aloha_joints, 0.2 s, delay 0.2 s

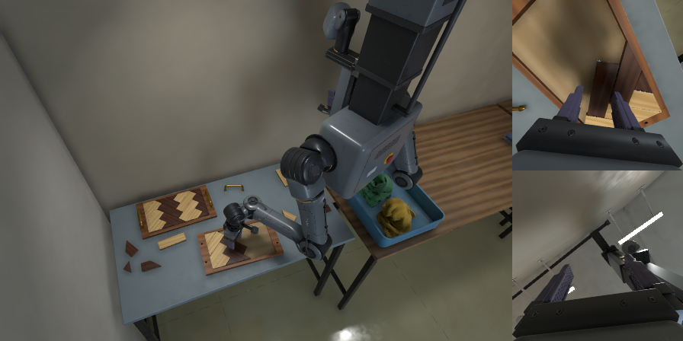R joints -35 7 0 138 -2 66 -1, 267 -229 557, 17 13 98, -8 99 -12, 94. L joints -26 -3 12 117 64 -93 -54, 217 373 49, 0 0 -100, -37 93 0, 52. Torso joints 512. Camera -336 798 1305, 48 -46 -75, -66 -75 4
[-0.452, -0.048, 0.210, 2.050, 1.119, -1.623, -0.950, 0.56, -0.602, 0.129, 0.008, 2.416, -0.036, 1.155, -0.020, 1.00, 0.512]

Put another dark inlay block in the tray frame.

[-0.504, 0.136, -0.177, 2.101, 1.200, -1.605, -0.454, 0.56, -0.601, 0.129, 0.007, 2.415, -0.036, 1.154, -0.021, 1.00, 0.512]
